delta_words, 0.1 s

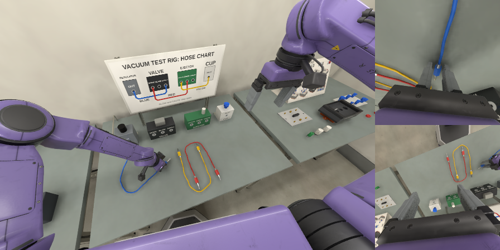R 241 262 304, 0 100 0, -98 0 -18, 94. L -133 678 277, 22 95 22, -73 1 68, 27. Base. Head -10 50. Camera 697, 0 77 64, 100 0 0

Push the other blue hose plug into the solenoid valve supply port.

R right 0 L right 0 close 3 B500500500 E500500
